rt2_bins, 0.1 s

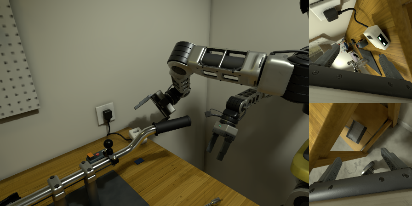R 292 165 879, 3 58 -82, 78 -53 -34, 100. L 538 310 1006, 18 90 -40, -64 -20 -74, 100. Camera -69 749 1370, 72 -59 -37, -65 -76 -6

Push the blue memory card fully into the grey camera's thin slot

0 128 128 128 128 128 128 23 128 125 120 141 150 120 23
